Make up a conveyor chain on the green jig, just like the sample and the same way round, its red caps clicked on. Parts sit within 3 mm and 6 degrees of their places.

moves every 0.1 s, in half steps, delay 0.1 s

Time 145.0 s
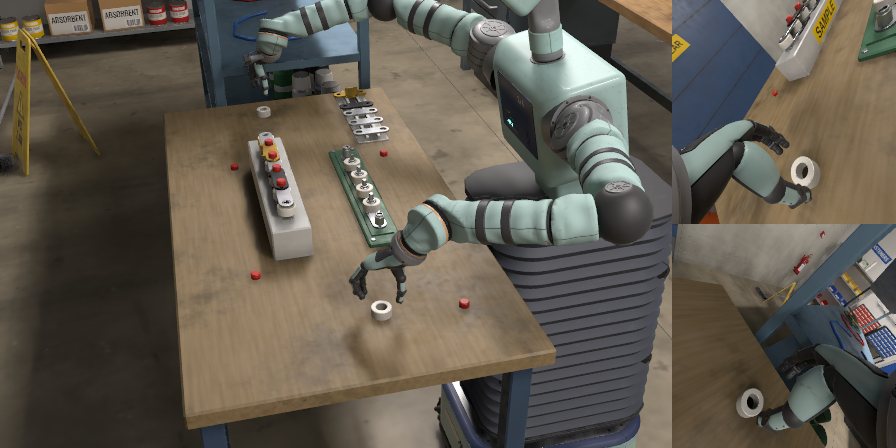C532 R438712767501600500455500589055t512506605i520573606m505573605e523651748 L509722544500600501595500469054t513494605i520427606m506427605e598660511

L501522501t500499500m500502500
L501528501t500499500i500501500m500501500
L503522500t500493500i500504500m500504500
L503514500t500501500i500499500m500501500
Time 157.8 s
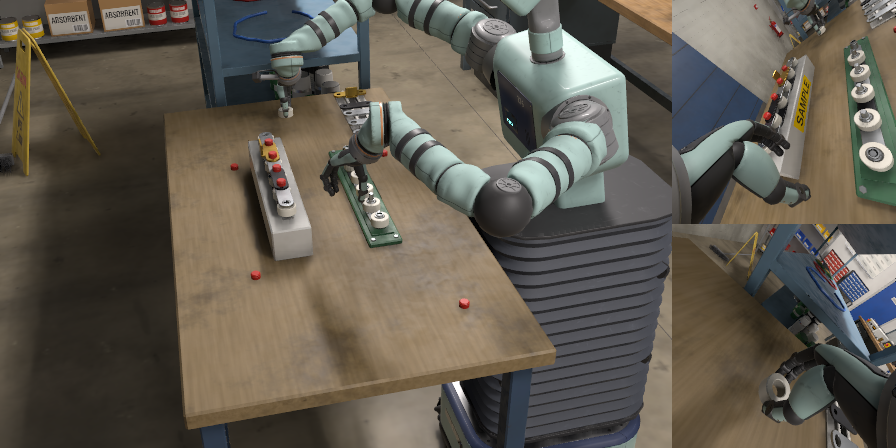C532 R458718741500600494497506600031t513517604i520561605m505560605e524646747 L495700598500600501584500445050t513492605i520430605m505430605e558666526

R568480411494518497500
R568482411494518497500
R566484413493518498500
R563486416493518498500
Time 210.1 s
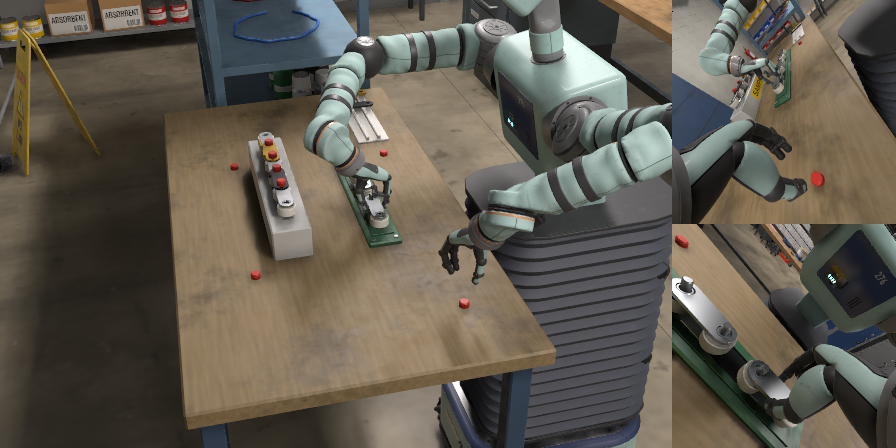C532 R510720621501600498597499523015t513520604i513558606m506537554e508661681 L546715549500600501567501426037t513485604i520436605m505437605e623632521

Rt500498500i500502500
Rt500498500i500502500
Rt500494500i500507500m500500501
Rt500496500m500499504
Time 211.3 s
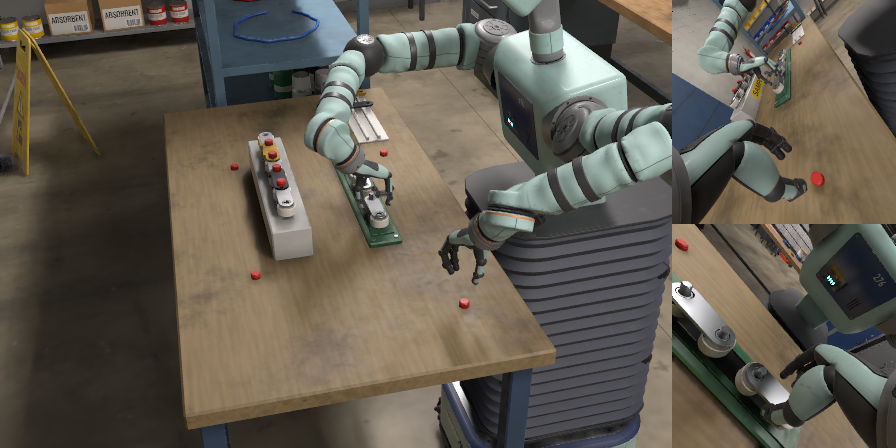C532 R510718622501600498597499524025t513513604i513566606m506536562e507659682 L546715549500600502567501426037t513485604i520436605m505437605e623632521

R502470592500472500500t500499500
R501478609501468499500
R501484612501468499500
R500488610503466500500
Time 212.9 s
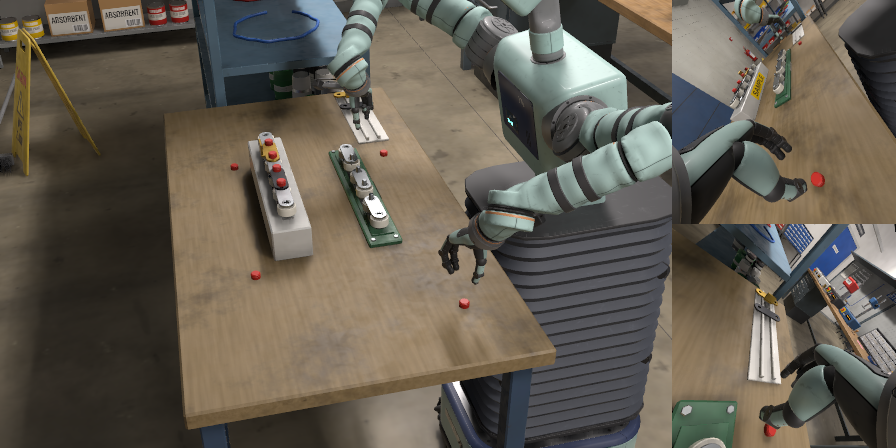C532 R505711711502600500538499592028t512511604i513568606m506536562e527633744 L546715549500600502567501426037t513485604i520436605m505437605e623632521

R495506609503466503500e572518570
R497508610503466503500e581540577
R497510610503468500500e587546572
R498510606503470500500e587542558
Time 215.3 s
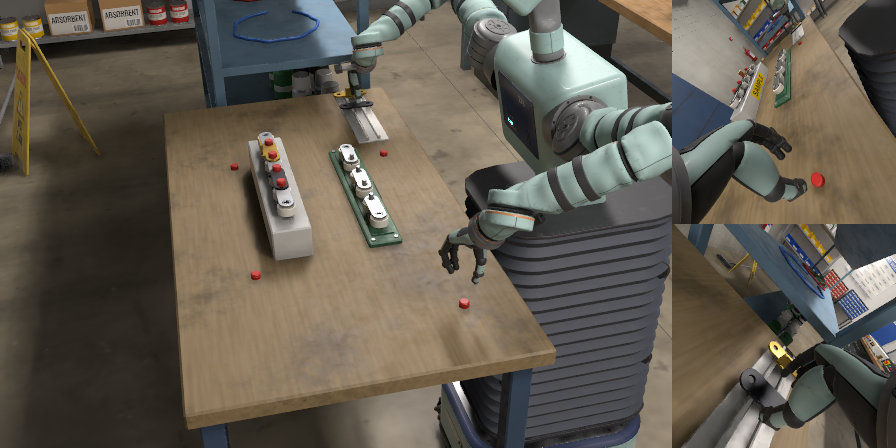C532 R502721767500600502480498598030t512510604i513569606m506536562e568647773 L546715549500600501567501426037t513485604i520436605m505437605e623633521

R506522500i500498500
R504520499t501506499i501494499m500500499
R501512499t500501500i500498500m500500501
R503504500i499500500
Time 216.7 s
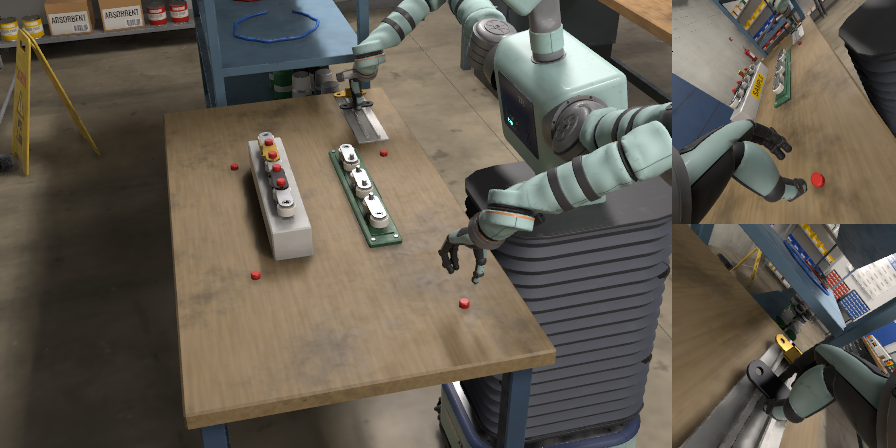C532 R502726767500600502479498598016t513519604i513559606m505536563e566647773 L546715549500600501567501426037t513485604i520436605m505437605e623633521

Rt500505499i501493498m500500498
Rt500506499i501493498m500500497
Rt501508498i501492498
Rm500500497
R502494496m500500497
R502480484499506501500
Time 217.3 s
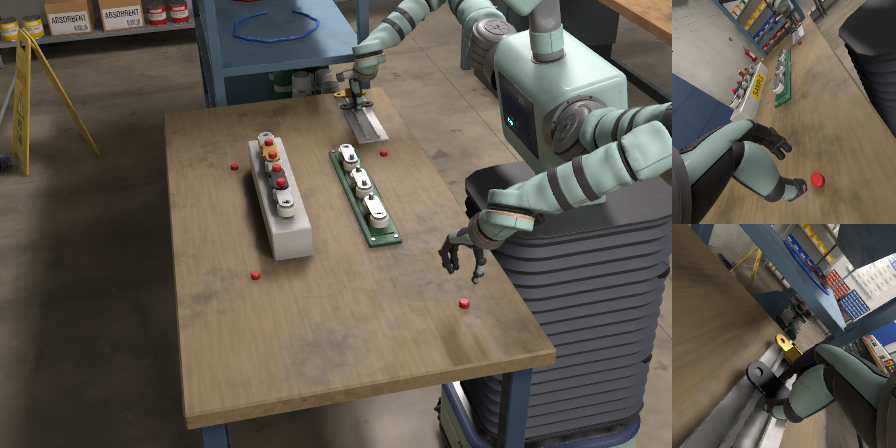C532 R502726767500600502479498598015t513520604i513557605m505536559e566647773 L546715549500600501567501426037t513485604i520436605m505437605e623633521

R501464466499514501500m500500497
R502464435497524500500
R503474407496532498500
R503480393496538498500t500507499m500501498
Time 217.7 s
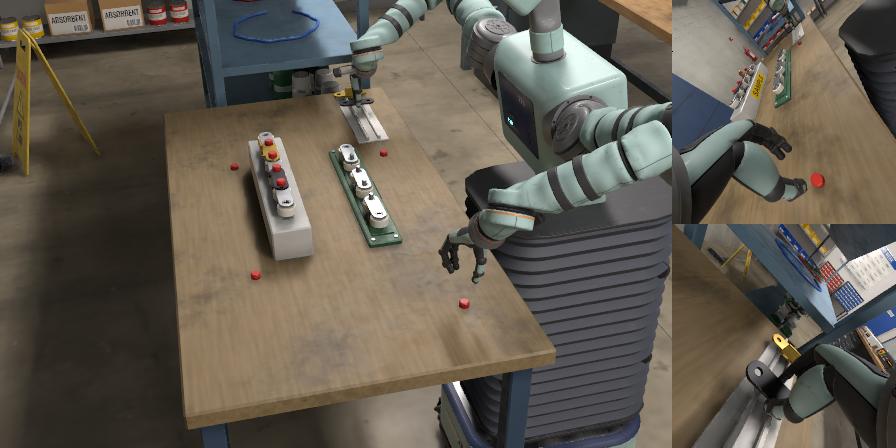C532 R502721759500600501489499599015t513520604i513557605m505537556e563646771 L546715549500600501567501426037t513485604i520436605m505437605e623632521

R502482388497538500500
R503482387497538500500
R505482386496540498500
R505482386494540500500
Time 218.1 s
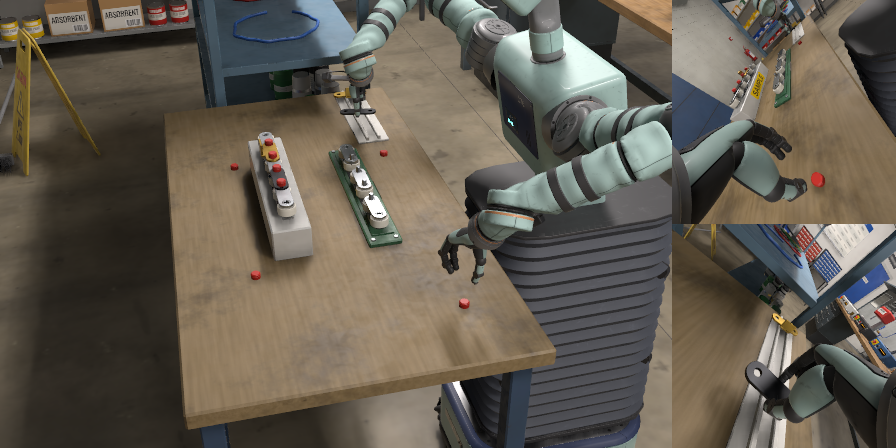C532 R503717735499600499518501598015t513519604i513557605m505538554e544643763 L546715549500600501567501426037t513485604i520436605m505437605e623632521

R503482387494538500500
R503484387494538500500
R505486388494538500500
R505488391496538501500
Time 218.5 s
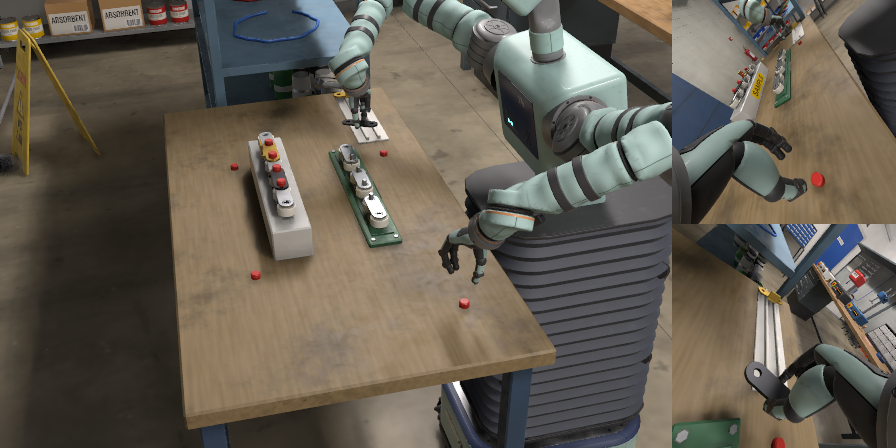C532 R504714710498600496545504589015t513519605i513557605m505538554e527644749 L546715549500600501567501426037t513485604i520436605m505437605e623632521

R503488393494540503500
R503488393494540503500
R505488394494538503500
R505488394494538503500
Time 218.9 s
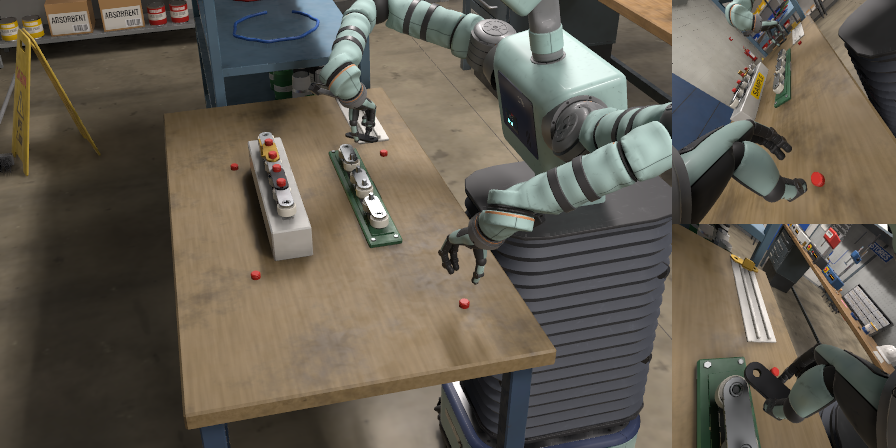C532 R505712686495600495569507572015t513519605i513557605m505538554e515650735 L546715549500600501567501426037t513485604i520436605m505437605e623632521

R503490393496538504500
R504494397497536503500
R504494403497534503500
R502496415496532504500
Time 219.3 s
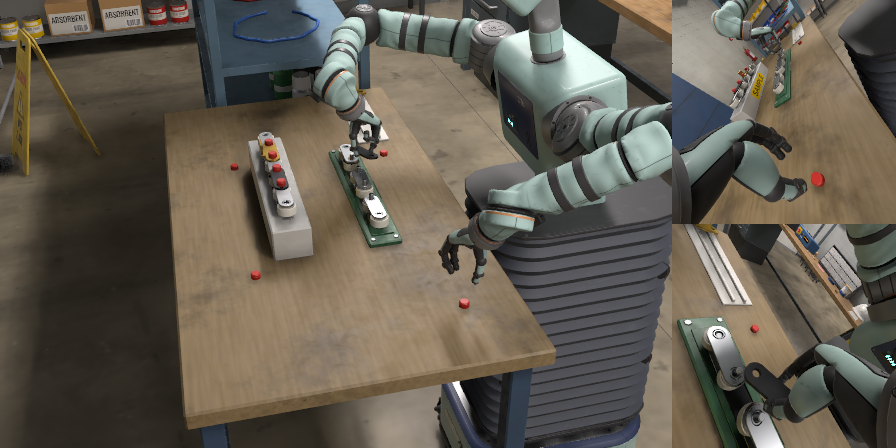C532 R506710663491600495586510550015t513519605i513557605m505538554e508657720 L546715549500600501567501426037t513485604i520436605m505437605e623632521

R502498426496528504500
R503498436496524501500
R503500445496520501500e494528456
R504504455497516503500
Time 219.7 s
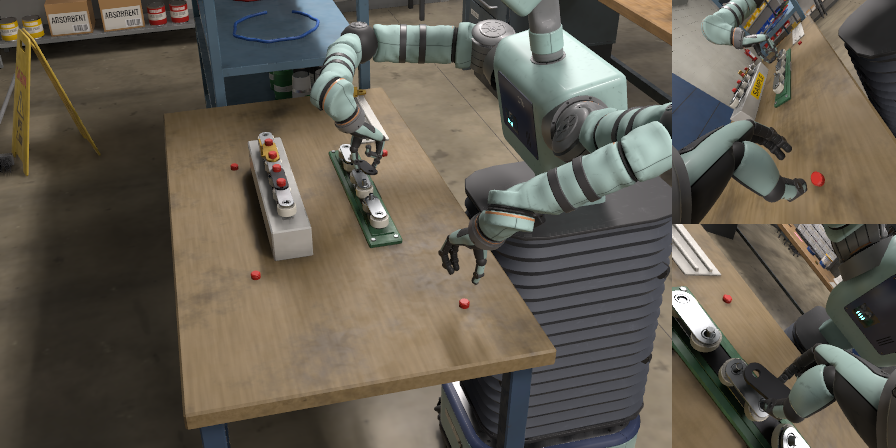C532 R507710646489599496594512531015t513519605i513557605m505538554e505663707 L546715549500600501567501426037t513485604i520436605m505437605e623632521

R505506465499514501500
R503504477499510501500
R502504487
R502502496499502501500
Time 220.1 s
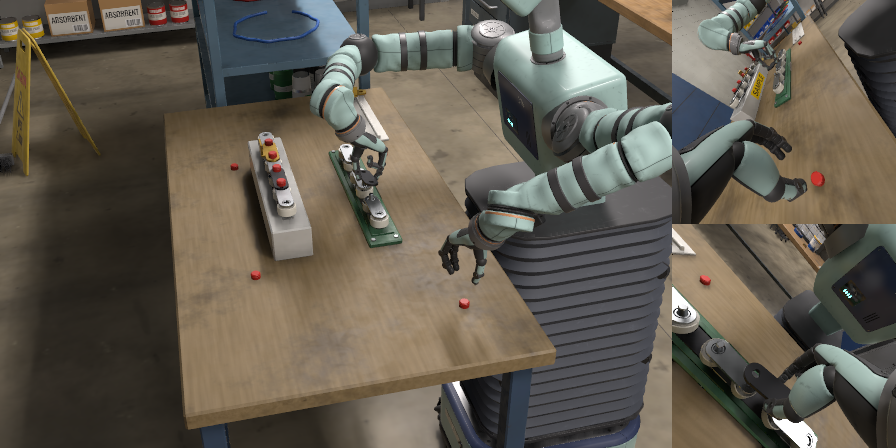C532 R507712638488599497597513521015t513519605i513557605m505538554e505667701 L546715549500600501567501426037t513485604i520436605m505437605e623632521

hold
hold
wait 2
R501498504
R503498506
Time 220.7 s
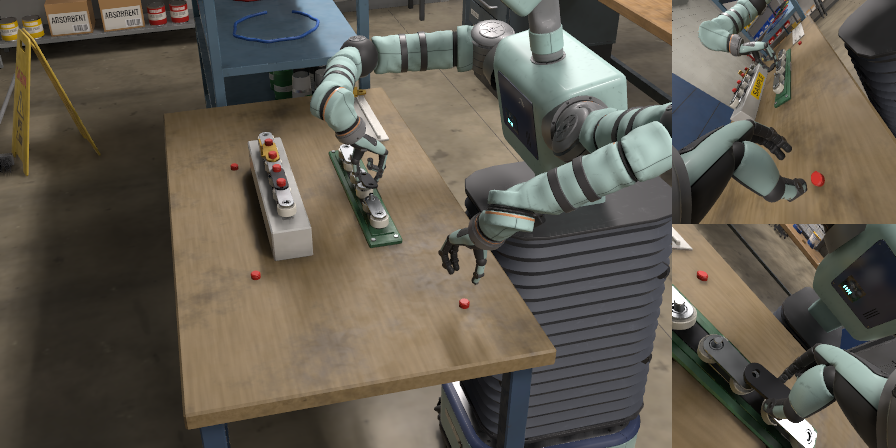C532 R507712637487599496597513520015t513519605i513557605m505538554e505667701 L546715549500600501567501426037t513485604i520436605m505437605e623632521

hold
hold
hold
R503500500507500502500
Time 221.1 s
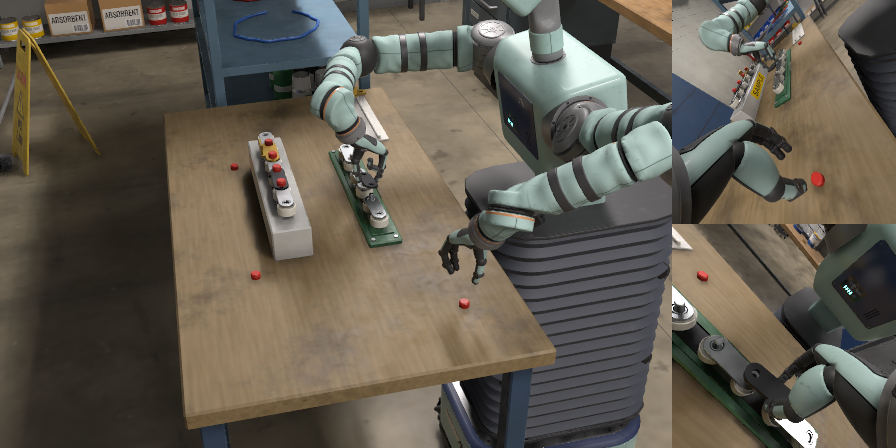C532 R507713637487599496597513520015t513519605i513557605m505538554e505668701 L546715549500600501567501426037t513485604i520436605m505437605e623632521

R504502499514502506500
R506504497517504506500
R504506496517502506500
R504506499510500505500
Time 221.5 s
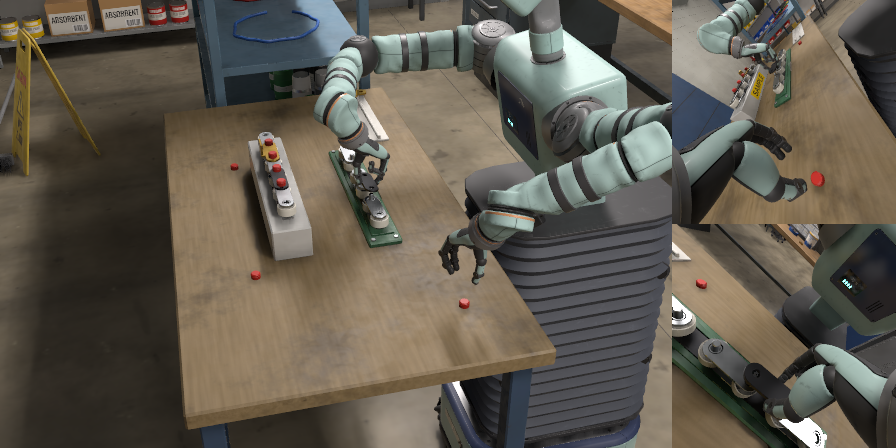C532 R508714637484598507597515520015t513519605i513557605m505538554e505666697 L546715549500600501567501426037t513485604i520436605m505437605e623632521

R504504502
R503504503
R500502503500500500500
R497500500502500496500
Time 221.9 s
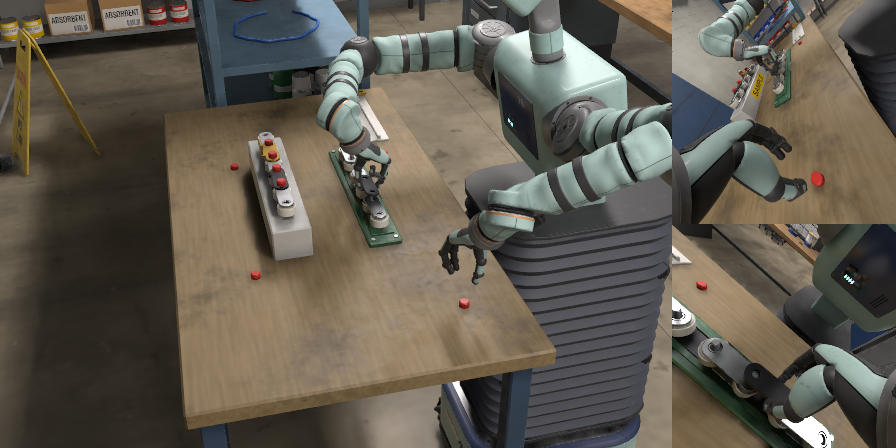C532 R508716637482598510597516520015t513519605i513557605m505538554e505666695 L546715549500600501567501426037t513485604i520436605m505437605e623632521

R497498500502500490500
R499500501502500484500
R499502501503500483500
R499504501503500486500
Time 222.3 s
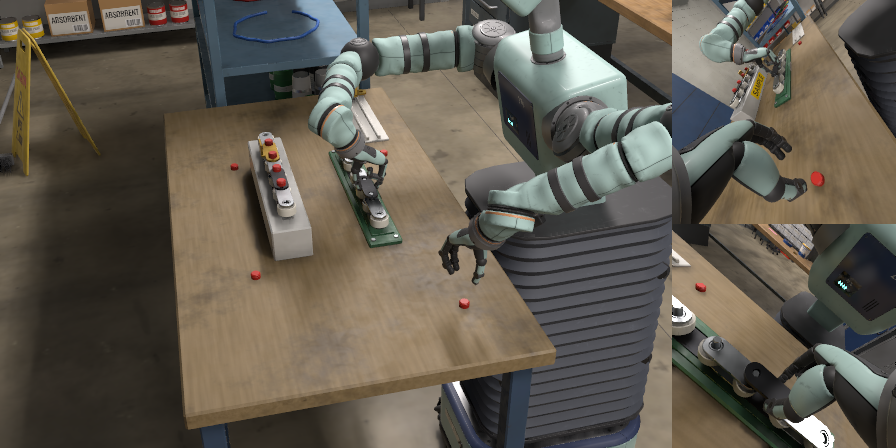C532 R507716637491599512598506520015t513519605i513557605m505538554e505666693 L546715549500600501567501426037t513485604i520436605m505437605e623632521

R501506501502500490500
R501506501
R500504503
hold
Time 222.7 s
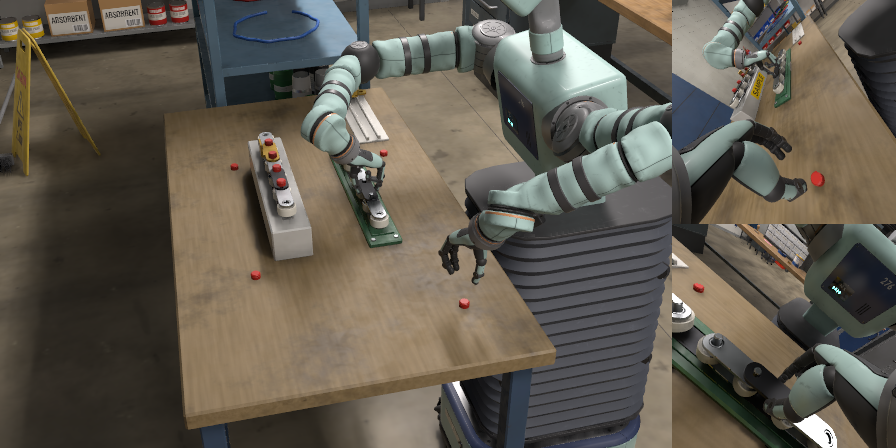C532 R507718636497599513598500520015t513520605i513557605m505538554e505667691 L546715549500600501567501426037t513485604i520436605m505437605e623632521

R503498503
hold
hold
Rt500506499i500495499
Rt500502500i500498500
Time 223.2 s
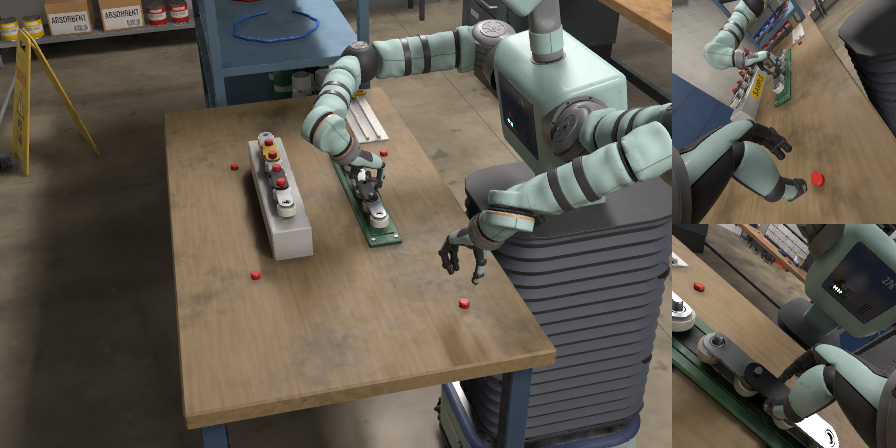C532 R507719636497599513598500520015t513519605i512557605m505538554e505667691 L546715549500600501567501426037t513485604i520436605m505437605e623632521

Rt500499500i500501500
Rt500499500i500501500
Rt500498500i500502500
Rt500498500i500502500
Rt500495500i500506500m500500501
Ri500506500m500499504
Rm500499506
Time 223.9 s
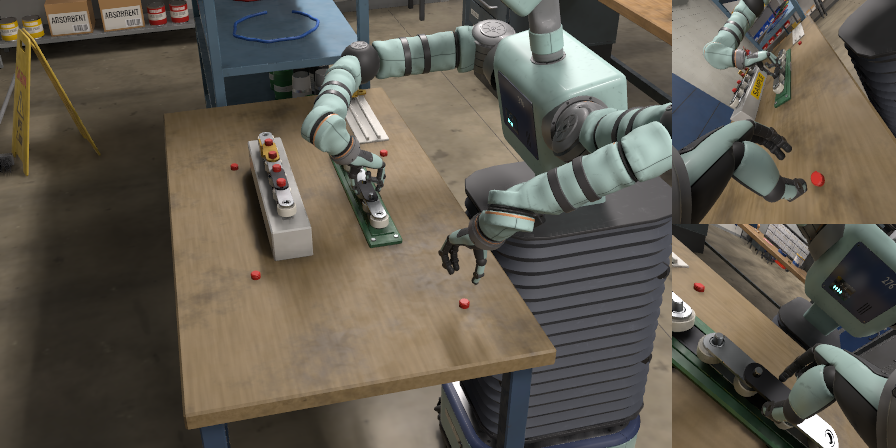C532 R507718636497599513598500520022t512515605i512562605m505537554e505667691 L546715549500600501567501426037t513485604i520436605m505437605e623632521

Rm500499506
Rm500500504
Rm500500503
hold
hold
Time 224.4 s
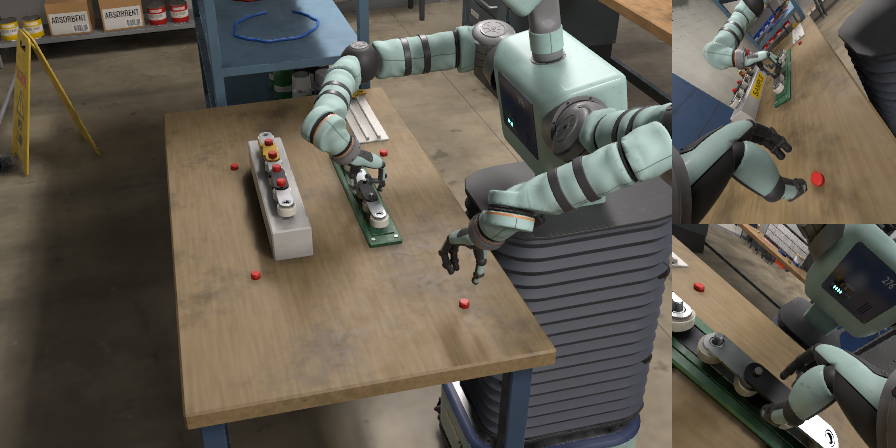C532 R507718636497599513598500520025t512513605i512565605m505536562e505667691 L546715549500600501567501426037t513485604i520436605m505437605e623632521

R501492501
R501472504
R502454514500498500500i500501500
R503460547499486499500
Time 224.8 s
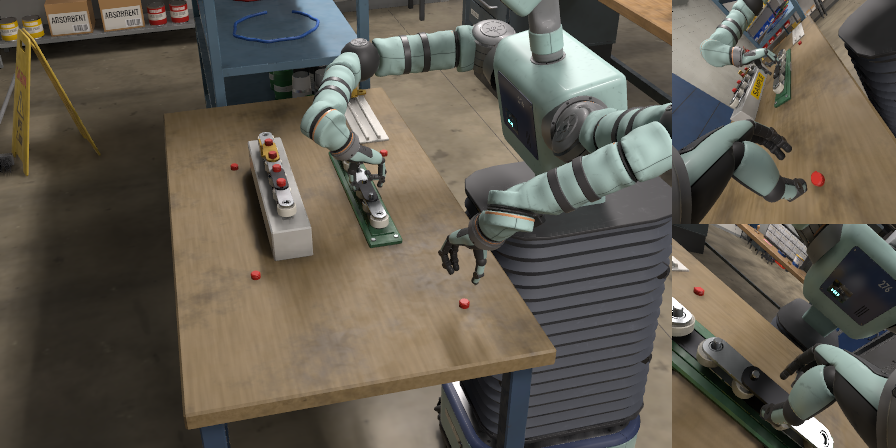C532 R507715637497599513598500521026t512513605i512565605m505536562e505666691 L546715549500600502567501426037t513485604i520436605m505437605e623632521

R502474581499476499500t500499500
R501486600499470499500
R501492609497468497500i500501500
R500494608497468497500e513472578
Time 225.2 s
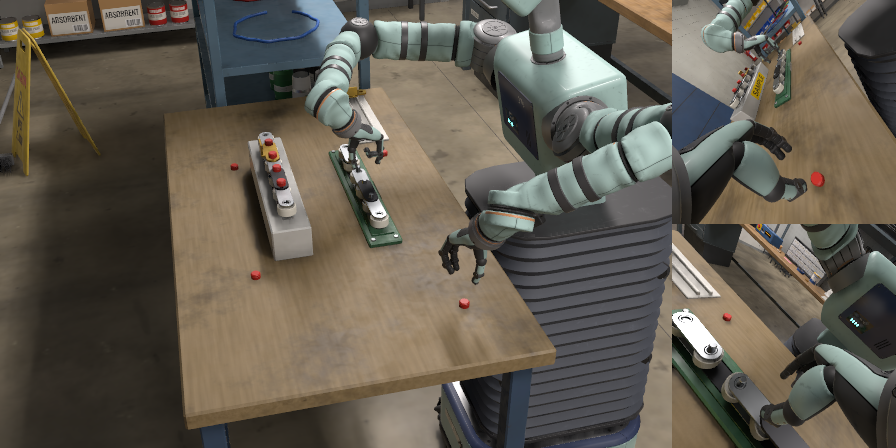C532 R506710654495599510592500538027t512512605i512566605m505536562e505658704 L546715549500600502567501426037t513485604i520436605m505437605e623632521

R498494606500468497500t500499500i500502500
R498494609500468497500
R497494610500468497500t500498500
R495494609500468497500
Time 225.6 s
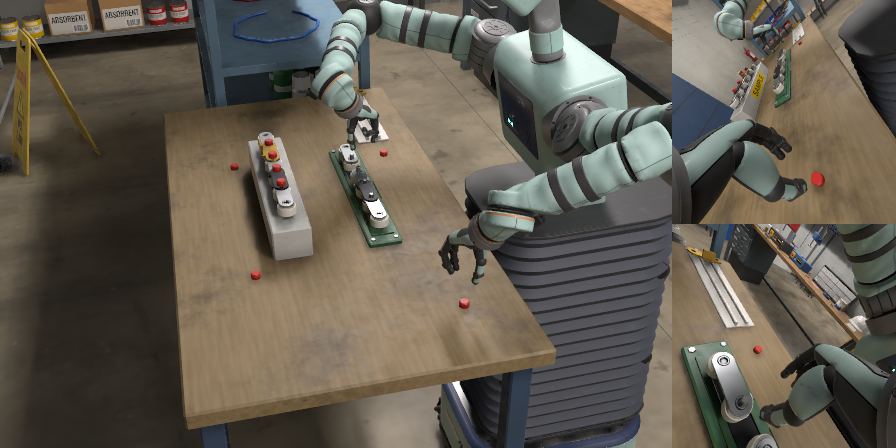C532 R505709677495600507581500559028t512511605i512568605m505536562e509651722 L546715549500600502567501426037t513485604i520436605m505437605e623632521

R495496609500468497500i500501500
R495498609500468497500
R495498609500468497500t500499500i500502500
R497498607500468497500
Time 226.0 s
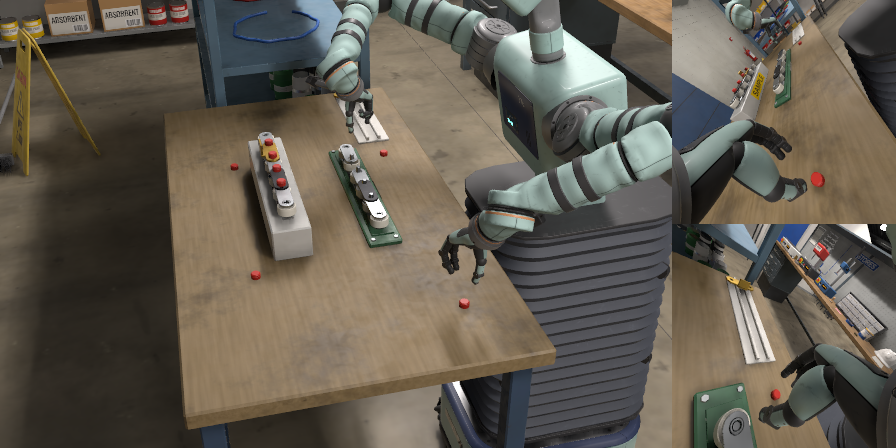C532 R503709701495600505564500577030t512510605i512569605m505536562e519643738 L546715549500600502567501426037t513485604i520436605m505437605e623632521

R500498605501468499500t500498500
R497500605501466499500
R495502606500468497500i500501500
R495500606500468497500
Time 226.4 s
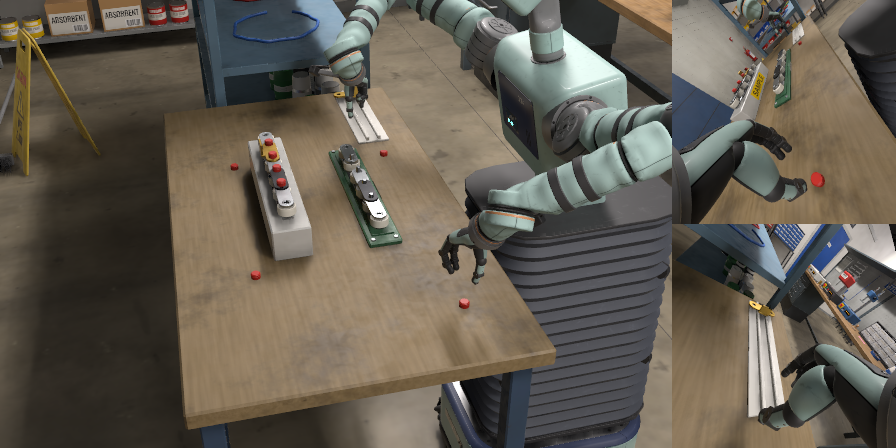C532 R501709723496600503544499590032t512509605i512570605m505536562e532638752 L546715549500600502567501426037t513485604i520436605m505437605e623632521

R494500607501468499500t500499500i500501500
R497502607501466499500
R501504606503468497500t500498500i500501500
R502506608504468499500t501499500
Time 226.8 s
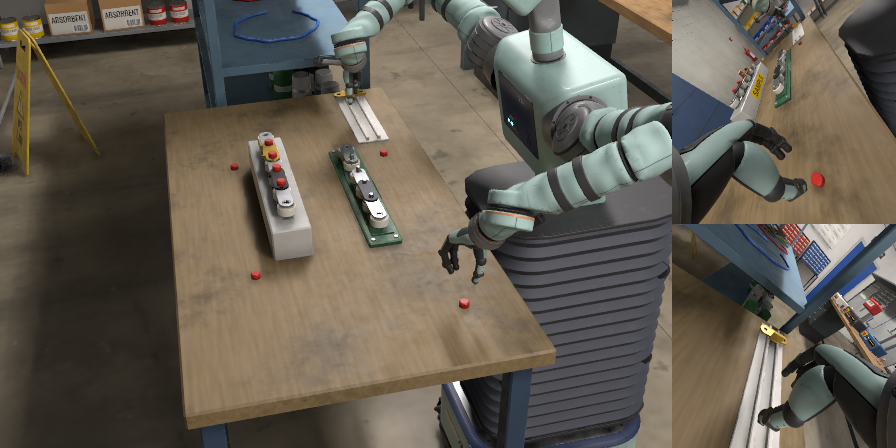C532 R500710746498600501521500598033t512508605i512571605m505536562e548641765 L546715549500600501567501426037t513485604i520436605m505437605e623632521

R501508609503468500500t501499500i501501500
R500508605501470499500i500501500
R499506598501472499500t500499500i500501500
R498504585503474500500i500501500
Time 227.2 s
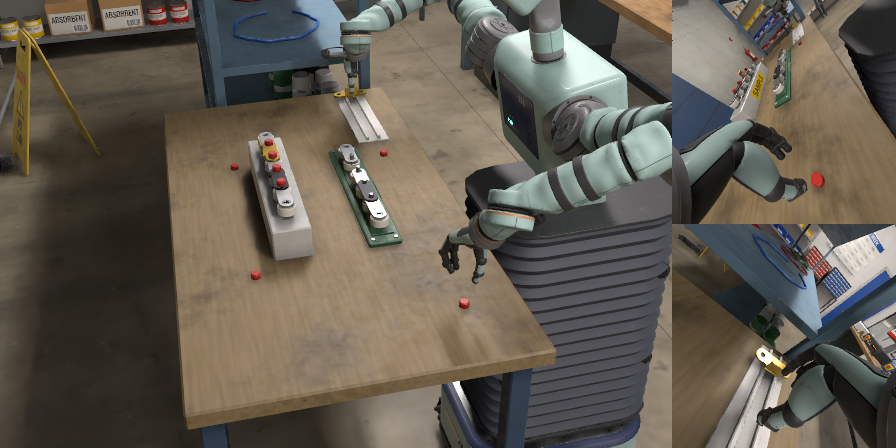C532 R499712769500600501498499600035t513507605i513572605m505536562e565646772 L546715549500600501567501426037t513485604i520436605m505437605e623632521

R498506568503478500500
R500506555503484500500e517494500
R500508544503488500500e511494500
R501508530503490500500
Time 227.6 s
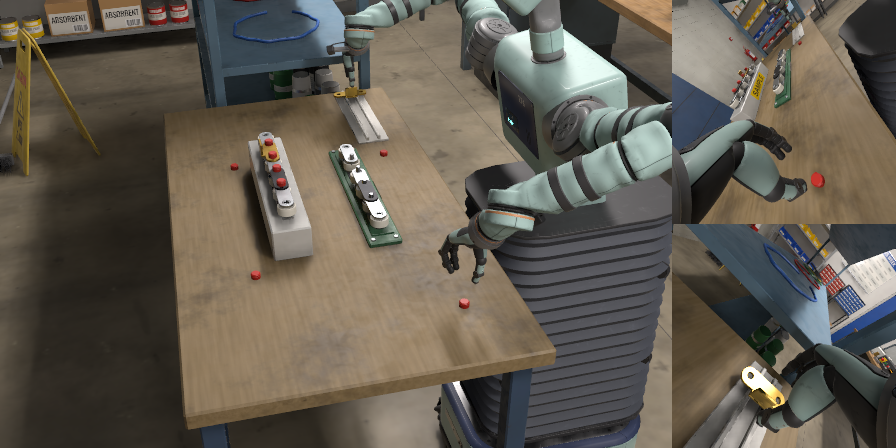C532 R498714783500600502484498599036t513506605i513573605m505536562e572647774 L546715549500600501567501426037t513485604i520436605m505437605e622633521

R500506517
R503502509500498500500
hold
hold
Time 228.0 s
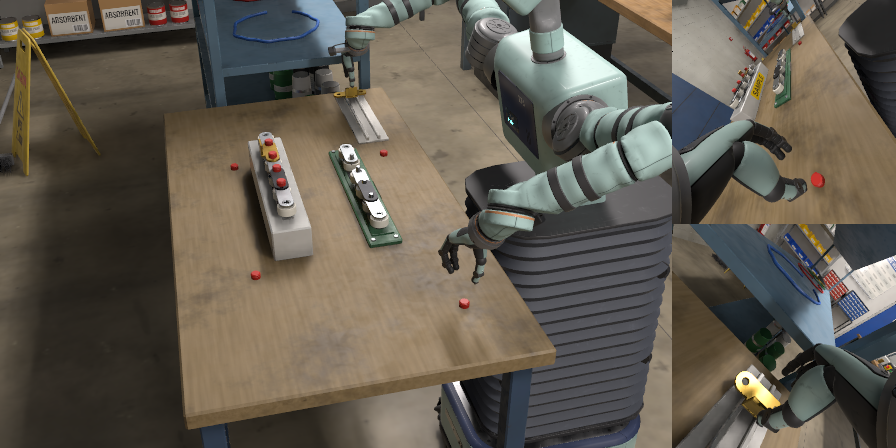C532 R498716786500600502480498598036t513506605i513573605m505536562e573648774 L546715549500600501567501426037t513485604i520436605m505437605e622633521

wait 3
R501496499
hold
R501498499
R501498499
hold
Rt500501500i500498500
R504502502
R504510502500498500500t500505500i500495500m500500498
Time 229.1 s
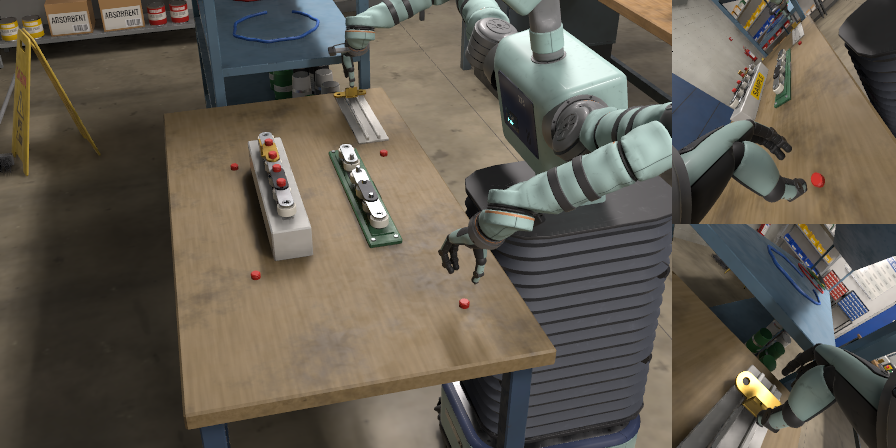C532 R498716786500600502480498598036t513506605i513572605m505536562e573648774 L546715549500600501567501426037t513485604i520436605m505437605e622632521

R504520502t500503500i500498500m500501500
R503530500i500497500
R501532499i500501500m500500501
R501526499
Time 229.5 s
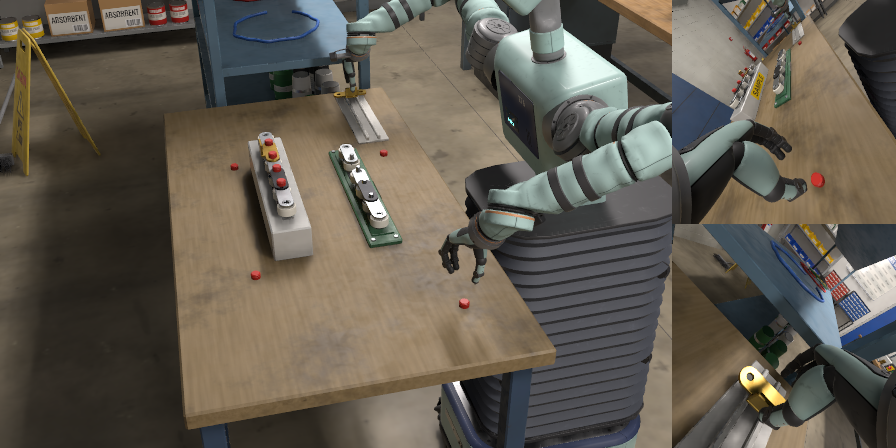C532 R498721786500600502479498598031t513510605i513569605m505537562e572647774 L546715549500600501567501426037t513485604i520436605m505437605e622632521

R503518500i500501500
R503512500
hold
hold
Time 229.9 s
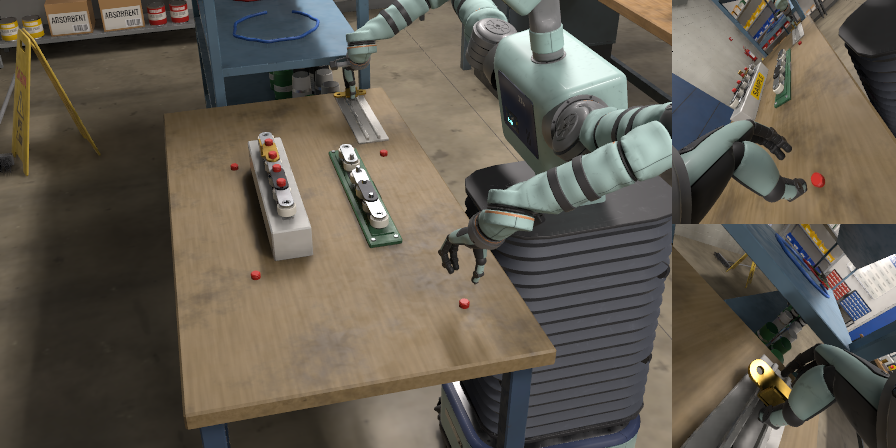C532 R498726786500600502479498598031t513510605i513569605m505537562e569647773 L546715549500600501567501426037t513485604i520436605m505437605e622632521

hold
Rt500505500i500495500
hold
Ri500495500
Rt500504500i500495500
